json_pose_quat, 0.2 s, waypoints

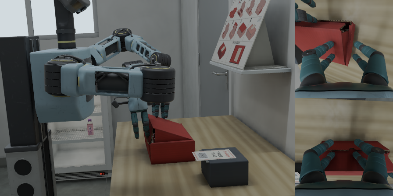R 291 -20 93, 7 0 -100, -5 100 0, 48, tips 18 -32 131, 19 32 132, -19 32 131, -19 -32 131. L 372 118 116, -7 -32 -94, -8 95 -32, 47, tips 18 32 131, 19 -31 130, -19 -31 131, -19 32 131. Base. Camera 263 -1207 433, 5 98 -18, 100 -6 -5
{"right": {"position": [0.291, -0.020, 0.093], "rotation": [0.036, -0.023, 0.999, 0.000], "gripper": 0.048, "thumb": [0.018, -0.032, 0.131], "index": [0.019, 0.032, 0.132], "middle": [-0.019, 0.032, 0.131], "ring": [-0.019, -0.032, 0.131]}, "left": {"position": [0.372, 0.118, 0.116], "rotation": [0.042, 0.032, -0.985, 0.161], "gripper": 0.047, "thumb": [0.018, 0.032, 0.131], "index": [0.019, -0.031, 0.130], "middle": [-0.019, -0.031, 0.131], "ring": [-0.019, 0.032, 0.131]}, "base": [0.000, 0.000, 0.000]}

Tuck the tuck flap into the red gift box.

{"right": {"position": [0.278, -0.025, 0.113], "rotation": [0.036, -0.024, 0.999, 0.001], "gripper": 0.047, "middle": [-0.019, 0.031, 0.131], "ring": [-0.019, -0.033, 0.132]}, "left": {"position": [0.368, 0.118, 0.103], "rotation": [0.018, 0.028, -0.986, 0.161], "index": [0.019, -0.032, 0.131], "ring": [-0.019, 0.031, 0.131]}}
